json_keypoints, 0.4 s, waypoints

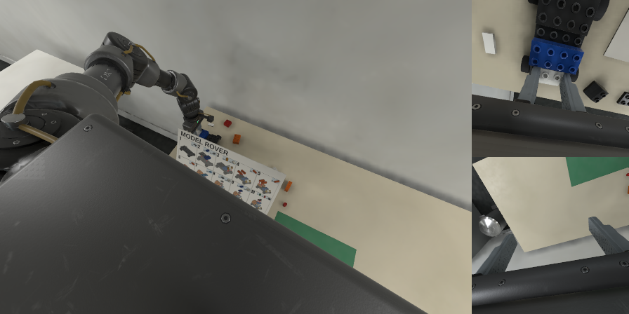R 357 -478 549, 0 0 -100, 0 100 0, 110. L 473 489 51, 1 0 -100, -99 -12 -1, 30. Base. Head 32 62. Camera 105 34 830, 40 25 -88, 53 -85 0
{"right": {"points": [357.3, -478.1, 669.1, 357.2, -542.8, 549.0, 357.3, -412.8, 549.3]}, "left": {"points": [472.0, 488.5, 171.5, 447.7, 485.9, 51.3, 497.7, 491.9, 51.6]}, "base": [0.0, 0.0, 0.000], "head": [0.557, 1.080]}

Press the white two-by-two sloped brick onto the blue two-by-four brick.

{"right": {"points": [357.1, -478.1, 669.4, 357.1, -542.9, 549.2, 357.2, -412.9, 549.5]}, "left": {"points": [472.0, 488.7, 171.3, 440.3, 485.0, 51.1, 505.2, 492.8, 51.5]}, "base": [-0.1, 0.0, 0.000]}
